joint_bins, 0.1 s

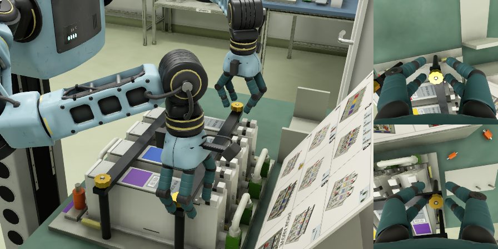R joints 59 55 -48 94 70 -102 128, 518 -329 156, 8 -1 -100, -14 -99 0, 36, tips 19 -27 131, 19 25 131, -19 27 131, -19 -27 131. L joints 90 22 -89 85 86 -94 -129, 505 69 156, 2 8 -100, 98 -21 0, 36, tips 19 27 131, 19 -25 131, -19 -27 131, -19 27 131. Torso joints 738. Base. Camera 710 -896 636, -29 82 -49, 94 35 3

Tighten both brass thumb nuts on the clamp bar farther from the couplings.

129 128 127 127 132 129 86 90 128 128 128 128 128 128 128 128 128 128 129 128 127 128 129 128 130 127 171 87 128 128 128 128 128 128 128 128 128 128 128 128 128 128 128 128
